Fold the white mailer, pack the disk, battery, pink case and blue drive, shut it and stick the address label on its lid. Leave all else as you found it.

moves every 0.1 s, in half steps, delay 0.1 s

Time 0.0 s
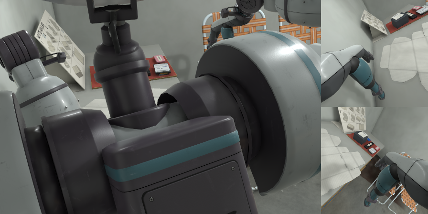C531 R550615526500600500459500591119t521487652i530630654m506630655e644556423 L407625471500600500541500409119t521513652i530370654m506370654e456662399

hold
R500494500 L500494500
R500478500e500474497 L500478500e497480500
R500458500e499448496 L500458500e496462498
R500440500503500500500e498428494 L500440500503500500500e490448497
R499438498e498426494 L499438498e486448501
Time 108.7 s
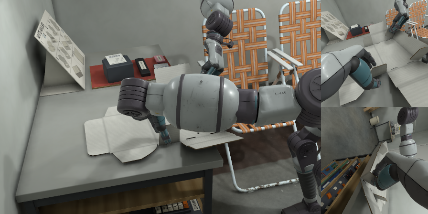C531 R532651547438577485523500403000t522547652i531564654m506564654e571566685 L498657475533594508523500403054t522479653i529405654m506405654e591606428

hold
hold
L501500502
hold
Lt500497500i500503500m500503500
L501498502t500495500i500504500m500504500
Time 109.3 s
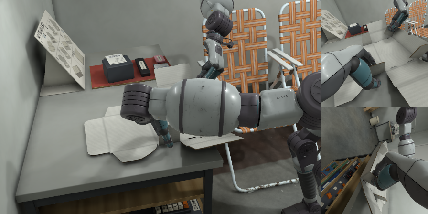C531 R532651547438577485523500403000t522547652i531564654m506564654e571566685 L498659476533594508523500403054t522479653i529405654m506405654e591607428

Li500504500
L501500502500498500500t500496500i500504500m500504500
L503500500i500504500m500504500
L504500502t500497500i500504500m500504500
L504500502i500504500m500504500
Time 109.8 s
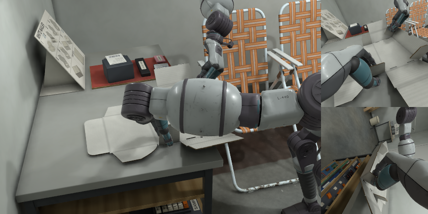C531 R532651547438577485523500403000t522547652i531564654m506564654e571566685 L499659476533594508524500403042t522474653i529411654m506411654e592608428

Lt500497500i500504500m500504500
L503500500t500497500i500504500m500504500
Li500504500m499504500
Rt505533485 Lt499497500i500504500m499504500
Lt499497500i500504500m500504500
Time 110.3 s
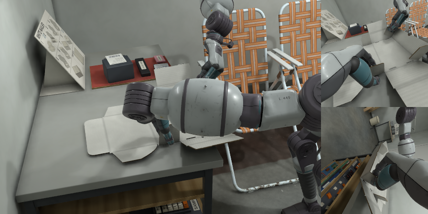C531 R532651547438577485523500403000t522547652i531564654m506564654e571566685 L499659476533594508524500403032t522470653i529418654m506418654e592608427

Lt500497500i501504500m500504500
Lt500497500i501504500m500504500
R499500498 L501498502498500507500t500496500i500504500m500504500
R495500497501500494500 L504490505495500522500i500504500m500504500
R488498494503502488500 L508484507492502535500t500496500i500504500m500504500
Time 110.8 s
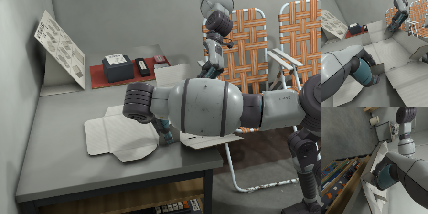C531 R532651547438577485523500403000t522547652i531564654m506564654e571566685 L499658477531595508524500403022t521466653i530423654m506423654e593608427

R484498492505504483500 L515482509490504546500t500496500i500505500m500504500
R481502492507504479500 L516484508490504551500t500496500i500505500m500504500
R478504492506504475500 L518490506489504554500t500496500i500505500m500504500e581518441
R475502491507504474500 L518490506489504554500t500496500i500505500m500504500
R475502494506504472500 L519494505489504554500t500496500i500505500m500504500
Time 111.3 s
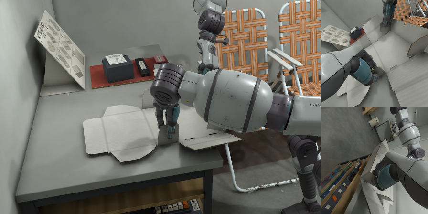C531 R529652546450586489521500402000t522547652i531564654m506564654e564558679 L501655478493600498522499402010t521460653i530430655m506429654e609612414

R475502494508504471500 L521496507489504554500t500496500i500504500m500504500
R475504494506504472500e465452456 L522500505489504554500t500496500i500503500m500504500
R477506493507504474500e474482467 L523504507492504555500t500496500
R481508495506504475500e484512480 L526508507492502555500t501488496i499509496m500503498
R486504496505502481500e490520487 L529510508489502554500t503475490i499517492m501507496
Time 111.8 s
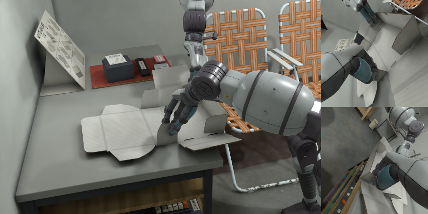C531 R524654545471596495518500402000t522547652i531564654m506564654e555546669 L504654479449585490519500402001t521456653i530435655m506434654e630617404

R490504497503500485500e494516492 L532512505489502554500t505466484i499523488m501511494
R493502498 L532518505489502554500
R497504500502500496500 L531524504491500553500t505467485i499524489m501512494
L524528504492500545500
Rt506534484m501489495 L517532502494500528500
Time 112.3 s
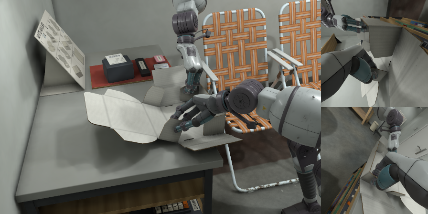C531 R522654544482598497517501402000t522547652i531564654m506564653e554549667 L510655481414548484518500402000t520453652i529436654m506435654e656629404

R497500500 L507532499497500512500
hold
hold
hold
hold
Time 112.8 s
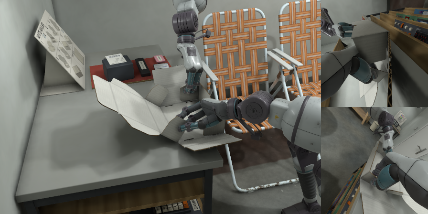C531 R522654544482598498517501401000t522547652i531564654m506564654e554549667 L512656482409538484518500402000t518453652i528437654m506435654e660631406

hold
R496502498
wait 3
L498514494499500498500t504483494i501512495m500506497
L500504497t499500500i500501500m500501500
L500502497t500501500i500499500m500499500
L499500496502500496500
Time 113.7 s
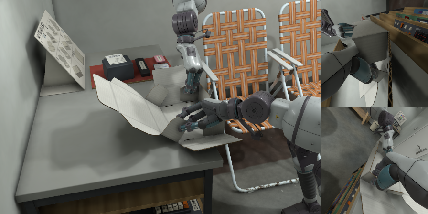C531 R522655544482598498517501401000t522547652i531564654m506564654e554549667 L512655481409538484518500402000t519454652i529436655m506434654e661631406

L496496495505498483500t500500499i499499499m500499499
L492492493507494467500m500499500
L484486492512492447500t500504500i499495500m500495500e426466487
L477484490515490432500t502509500i501485500m500490500e400458490
L471486490517494425500t502512501i501484500m500488500e382454499
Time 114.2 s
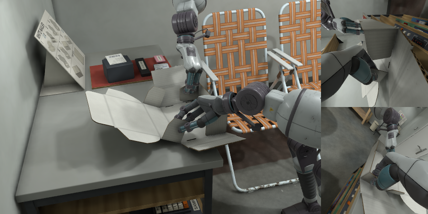C531 R522654544482598498517501402000t522547652i531564654m506564654e554549667 L512655480419556483521501402003t518456652i528433654m506432654e653627403

L464494487516496424500t502512501i502486500m500487500
L458500485518498422500m500491501
L452504487519498421500t501503500i501496500
L450508489521500420500t501500500m500498500
L454512490520500423500
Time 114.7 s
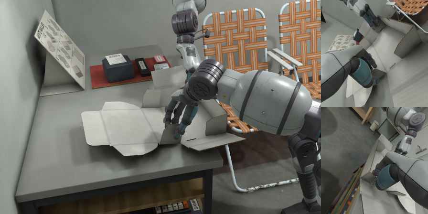C531 R522654544482598498517501402000t522547652i531564654m506564654e554549667 L505655477470595492525500403034t521470653i530416654m506416655e623617408

L464512493517500435500
L474512493511500453500
L488508494504500473500
hold
hold
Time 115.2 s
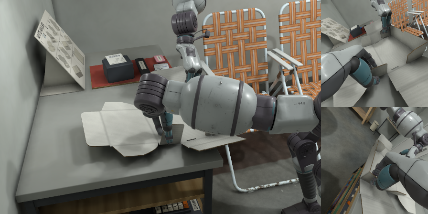C531 R521655544482598498517501402000t522547652i531564654m506564654e554549667 L499657476518598505524501403034t521470653i530415654m506415654e599611422

hold
L498500501
hold
hold
L498502501
